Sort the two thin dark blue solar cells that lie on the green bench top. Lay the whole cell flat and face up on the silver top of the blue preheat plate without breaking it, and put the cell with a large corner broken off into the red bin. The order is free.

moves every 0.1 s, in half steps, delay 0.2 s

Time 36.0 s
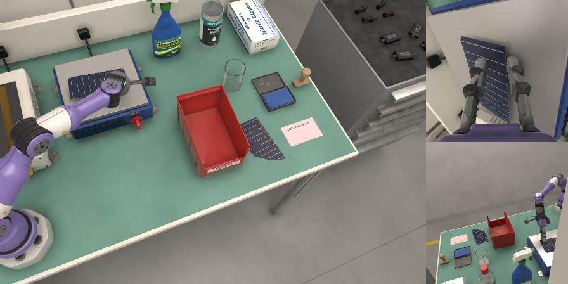C562 R448719408488584552520554418024

R503500486
R503500486
R504498484
R505490481502500501500
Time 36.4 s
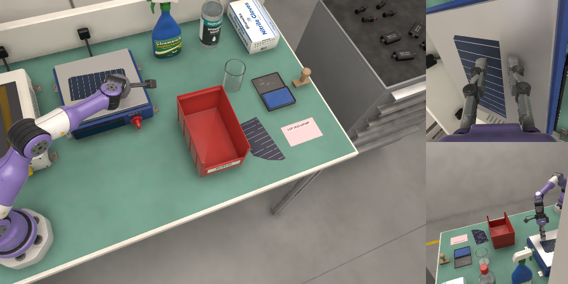C562 R448720405488585552520553418024

R505480474506500502500
R506468472507500503500
R505462474509500503500
R504476484
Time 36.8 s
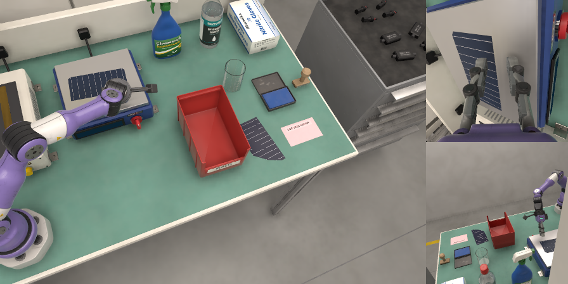C562 R450715399487582555519557420024

hold
R500500500
hold
R506496500501500496500
R536474501506500485500
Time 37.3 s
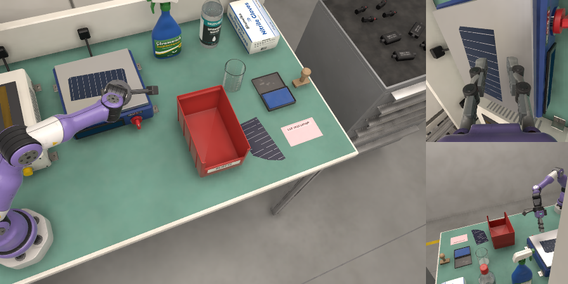C562 R450712397486581557518559421024

R569450498511502476500
R581440494513504471500
R583440490512504468500
R582440486510506467500
